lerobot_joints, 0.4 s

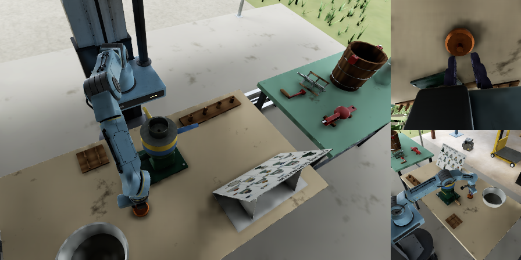R joints 22 64 20 63 -39 65 -6, 707 -147 67, 0 0 -100, -22 -98 0, 26. Torso joints 456. Base. Camera 1032 -191 973, -48 36 -80, 50 86 9
{"j1.pos": 21.9, "j2.pos": 64.2, "j3.pos": 19.8, "j4.pos": 63.2, "j5.pos": -39.3, "j6.pos": 65.5, "j7.pos": -5.9, "grip.pos": 36, "t1.pos": 455.8, "forward.pos": 0.0, "left.pos": 0.0, "turn_left.pos": 0.0}

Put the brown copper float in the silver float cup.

{"j1.pos": 21.9, "j2.pos": 64.6, "j3.pos": 19.7, "j4.pos": 63.2, "j5.pos": -39.2, "j6.pos": 64.8, "j7.pos": -5.5, "grip.pos": 36, "t1.pos": 455.8, "forward.pos": 0.0, "left.pos": 0.0, "turn_left.pos": 0.0}
